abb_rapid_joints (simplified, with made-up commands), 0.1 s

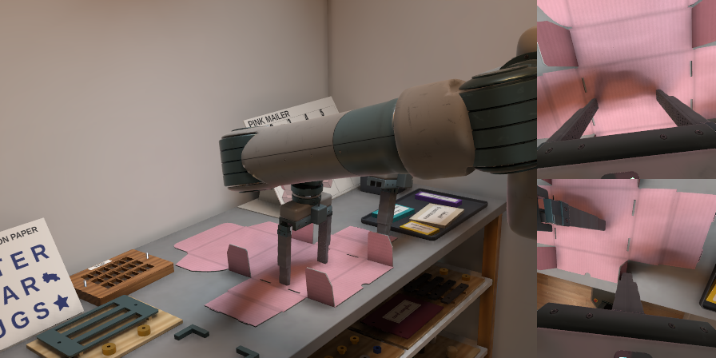R joints 77 50 -98 109 84 -64 56, 541 -212 60, -1 25 -97, 4 -97 -25, 0. L joints 75 6 -99 74 75 -75 74, 639 -48 15, 6 0 -100, 4 -100 0, 127. Torso joints 820. Base. Camera -240 964 646, 66 -69 -30, -73 -69 -4
T_ROB_R: MoveAbsJ [76.8,49.8,-98.1,109.3,83.8,-63.7,56.5], v10, fine, tool0;
T_ROB_R: g_MoveTo 0.0;
T_ROB_L: MoveAbsJ [75.5,5.7,-99.3,74.2,74.9,-74.9,74.4], v10, fine, tool0;
T_ROB_L: g_MoveTo 127.2;
Set_torso [820.0];
Set_base [0.0,0.0,0.0];

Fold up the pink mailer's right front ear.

T_ROB_R: MoveAbsJ [75.8,45.3,-98.6,109.0,81.4,-62.6,61.3], v200, fine, tool0;
T_ROB_L: MoveAbsJ [74.6,5.5,-99.9,73.5,74.1,-74.0,74.4], v60, fine, tool0;
T_ROB_L: g_MoveTo 128.0;
Set_torso [818.9];
Set_base [0.0,-0.1,0.0];
